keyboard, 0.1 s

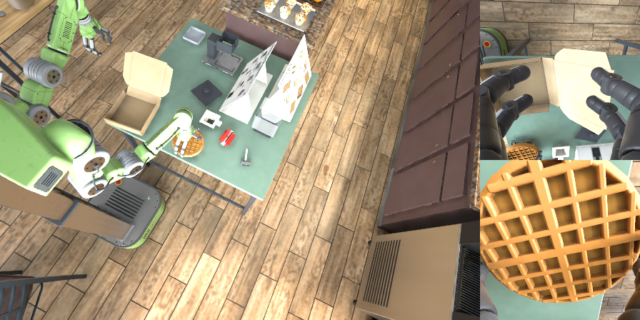R -156 1249 599, -1 100 0, -43 -1 -90, 126, tips 19 -89 136, 18 90 136, -18 89 137, -18 -90 136. L -578 987 972, 4 100 9, 44 -10 89, 65, tips 18 41 146, 18 -40 146, -18 -40 146, -18 40 146. Base. Camera 2064, 10 92 37, 99 -11 0

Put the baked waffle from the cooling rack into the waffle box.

R> a5 r6 w3 e1
